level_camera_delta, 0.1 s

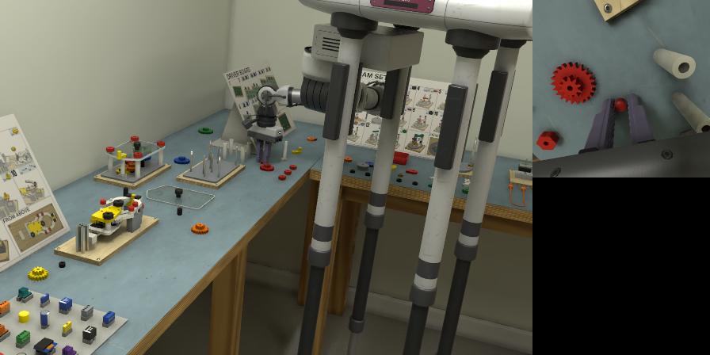R 45 647 1986, 0 100 -1, -82 0 57, 17. Base. Camera 661, 3 34 94, 100 -9 0

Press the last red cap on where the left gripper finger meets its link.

R500500500500500500483 B500500500
